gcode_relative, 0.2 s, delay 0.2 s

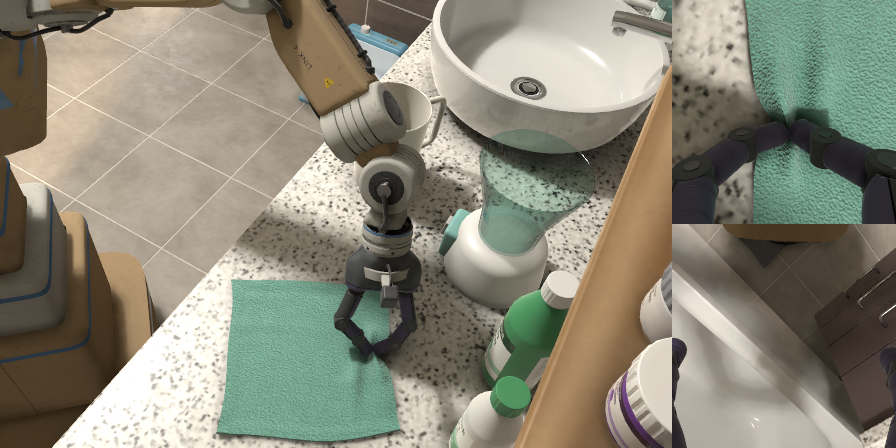R 347 5 948, 0 0 -100, 0 100 0, 126, tips 0 -74 146, 0 74 147. L 483 604 854, 42 -11 -90, -23 -97 1, 0, tips 0 11 142, 0 -5 141. Camera 827 410 1583, -59 21 -78, 25 97 7

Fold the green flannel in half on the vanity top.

T2 G91 G1 X0.2 Y-1.0 Z4.2
T2 M100 (index) 0.0 1.2 0.0
